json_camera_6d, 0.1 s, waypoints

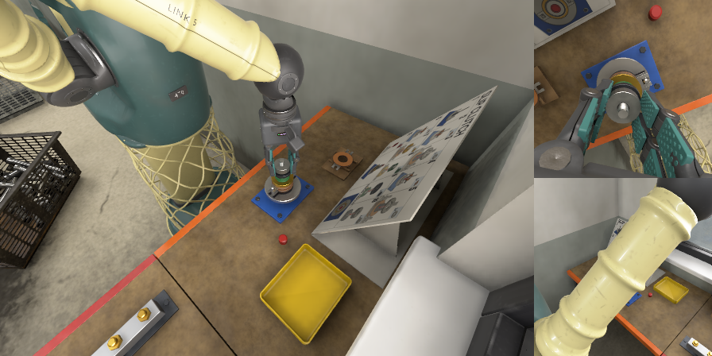R 36 -37 594, 8 61 79, -99 12 0, 37. Base. Camera 588, -7 -61 -79
{"arm": {"position": [0.036, -0.037, 0.594], "rotation": [0.096, 0.785, -0.612, -0.993, 0.122, 0.000], "gripper": 0.037}, "base": [0.000, 0.000, 0.000]}

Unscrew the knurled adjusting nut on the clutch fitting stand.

{"arm": {"position": [0.036, -0.037, 0.594], "rotation": [0.284, 0.748, -0.600, -0.956, 0.269, -0.117], "gripper": 0.000}, "base": [0.001, 0.000, 0.000]}
